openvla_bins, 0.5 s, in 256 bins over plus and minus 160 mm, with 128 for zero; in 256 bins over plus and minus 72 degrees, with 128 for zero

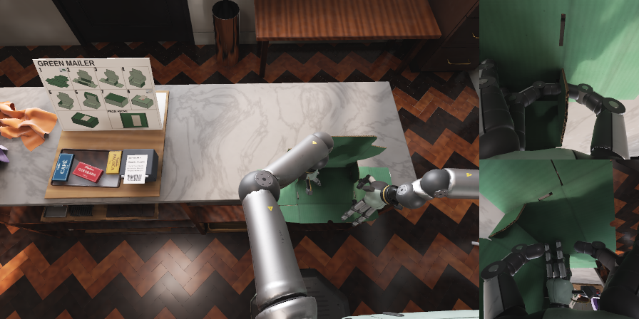R 418 125 1037, -29 10 95, -38 90 -22, 39, tips 0 -29 129, 23 102 129, 0 28 131, -23 101 131. L 226 74 1139, -8 34 94, -100 -2 -8, 0, tips 0 12 128, 23 -89 140, 0 -4 130, -23 -85 142. Base. Camera 1940, 1 -40 -92

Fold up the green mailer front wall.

96 193 139 152 131 104 79 128 128 128 128 128 128 128 128 128 128 128 128 127 128 128 128 128 128 0 128 128 128 128 128 128 128 128 128 128 128 128 128 128 128
